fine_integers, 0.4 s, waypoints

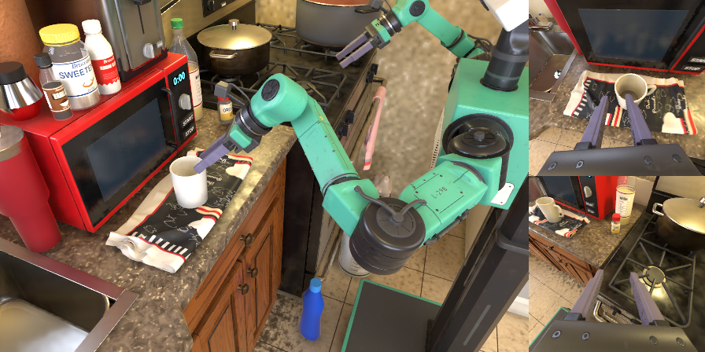R 420 -253 188, 69 34 -64, 44 -90 0, 49. L 574 296 145, 69 17 -70, 24 -97 0, 31. Camera 202 842 622, 31 -72 -62, -92 -39 0
42044,-25290,18844,-26176,-5999,-12236,4911,57376,29583,14494,-27998,-3452,-11664,3109

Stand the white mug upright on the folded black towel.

42062,-25272,18845,-26177,-5996,-12239,4911,51541,28908,18753,-28093,-3218,-11672,3109
